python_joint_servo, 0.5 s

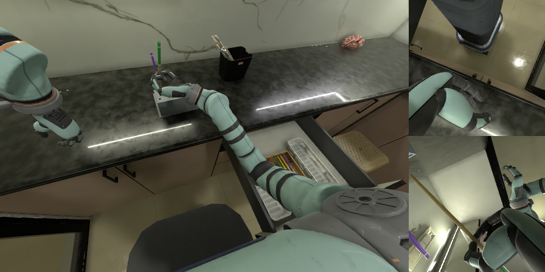R joints 37 13 -14 106 94 -36 -144, 575 -6 428, 86 33 38, -36 93 -1, 0, tips 15 29 91, 16 45 92, 6 37 58. L joints 93 72 -67 120 -132 130 92, 430 269 377, 22 74 -63, 24 59 77, 21, tips 13 -23 104, 17 -56 106, 3 -56 105. Torso joints 196. Base. Camera 163 -22 682, 50 -19 -84, -28 -96 5
right.servo_j([0.637, 0.228, -0.237, 1.855, 1.643, -0.625, -2.514])
right.gripper.move(0.000)
right.move_thumb(0.015, 0.029, 0.091)
right.move_index(0.016, 0.045, 0.092)
right.move_middle(0.006, 0.037, 0.058)
left.servo_j([1.626, 1.256, -1.172, 2.096, -2.310, 2.268, 1.609])
left.gripper.move(0.021)
left.move_thumb(0.013, -0.023, 0.104)
left.move_index(0.017, -0.056, 0.106)
left.move_middle(0.003, -0.056, 0.105)
torso.move(0.196)
base.move(0.000, 0.000, 0.000)

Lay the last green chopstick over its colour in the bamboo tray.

right.servo_j([0.655, 0.324, -0.214, 1.914, 1.611, -0.650, -2.324])
right.move_thumb(0.016, 0.031, 0.090)
right.move_index(0.017, 0.042, 0.090)
right.move_middle(0.006, 0.037, 0.057)
left.servo_j([1.628, 1.254, -1.172, 2.096, -2.311, 2.270, 1.610])
base.move(0.000, 0.000, -0.001)
